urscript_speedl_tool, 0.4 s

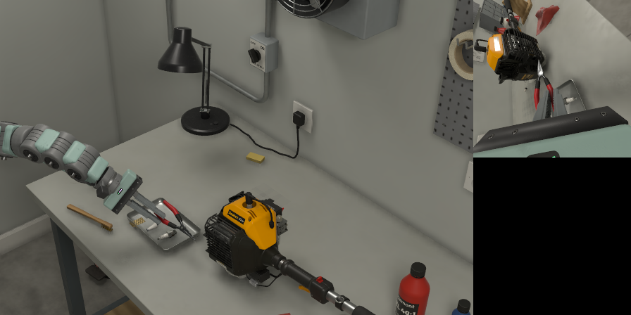R -217 1279 1503, 77 63 -15, -62 66 -42, 9. Base. Camera 1379, 0 58 81, 100 1 0

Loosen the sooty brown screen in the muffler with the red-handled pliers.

speedl(in_tool([0.026, 0.113, -0.020, -0.44, 0.05, -0.53]), a=5)
rq_move(255)
set_base([0.000, 0.000, 0.000])
